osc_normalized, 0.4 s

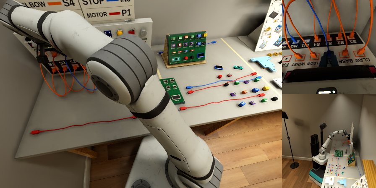R 300 680 156, 44 27 -86, -52 85 0, 11. Base. Head 21 56. Camera -10 175 498, 52 20 -83, 36 -93 0

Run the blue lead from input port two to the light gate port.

[0.000, 0.000, 0.000, 0.000, 0.000, 0.000, 0.60, 0.000, 0.000, 0.000, 0.000, 0.000]
